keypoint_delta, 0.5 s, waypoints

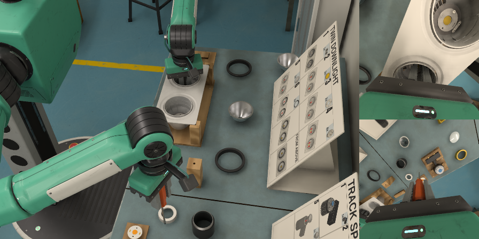R -90 805 513, 0 100 0, -56 0 -83, 25. L -45 1024 1059, 0 100 0, -99 0 -16, 9. Base. Camera 1868, -5 74 67, 100 6 0

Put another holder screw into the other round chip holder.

R500500500486500480514500520 L499480501497499498506499499 B500500500
